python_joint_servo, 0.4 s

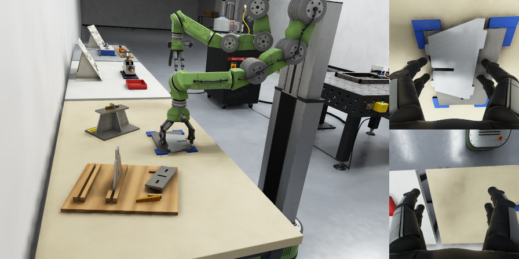R joints 28 -18 88 45 116 152 -2, 444 -391 236, 0 0 -100, 0 100 0, 126, tips 18 -74 147, 18 74 147, -18 74 147, -18 -74 147. L joints -6 13 35 39 147 104 -29, 568 145 22, 0 0 -100, 100 -4 0, 104, tips 18 60 147, 18 -60 147, -18 -60 146, -18 60 147. Torso joints 814. Base. Camera 892 1269 539, -31 -88 -37, -95 31 8
right.servo_j([0.490, -0.321, 1.533, 0.786, 2.030, 2.657, -0.031])
right.gripper.move(0.126)
right.move_thumb(0.018, -0.074, 0.147)
right.move_index(0.018, 0.074, 0.147)
right.move_middle(-0.018, 0.074, 0.147)
right.move_ring(-0.018, -0.074, 0.147)
left.servo_j([-0.107, 0.221, 0.607, 0.681, 2.572, 1.819, -0.501])
left.gripper.move(0.104)
left.move_thumb(0.018, 0.060, 0.147)
left.move_index(0.018, -0.060, 0.147)
left.move_middle(-0.018, -0.060, 0.146)
left.move_ring(-0.018, 0.060, 0.147)
torso.move(0.814)
base.move(0.000, 0.000, 0.000)

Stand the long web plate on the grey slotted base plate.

right.servo_j([0.490, -0.320, 1.533, 0.785, 2.029, 2.657, -0.031])
left.servo_j([-0.108, 0.222, 0.605, 0.681, 2.573, 1.816, -0.498])
left.gripper.move(0.091)
left.move_thumb(0.018, 0.051, 0.147)
left.move_index(0.018, -0.058, 0.147)
left.move_middle(-0.018, -0.057, 0.146)
left.move_ring(-0.018, 0.058, 0.147)
